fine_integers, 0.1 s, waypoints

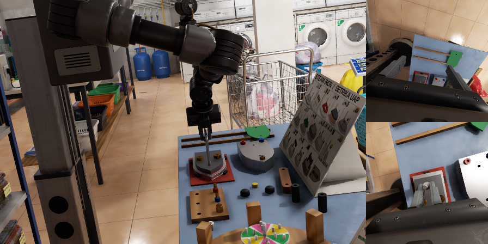R 373 80 104, 1 43 -90, 100 -1 0, 16. L 361 401 328, -1 0 -100, 100 0 -1, 103. Base. Camera 329 -1345 582, -2 96 -28, 99 -2 -12
37290,8005,10395,-19868,-19727,-4494,1573,36104,40098,32834,-22152,-22181,38,10295,0,0,0

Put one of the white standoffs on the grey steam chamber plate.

37210,7967,6476,-19977,-19608,-4462,606,36076,40068,32838,-22295,-22124,-26,10295,-1,-1,0
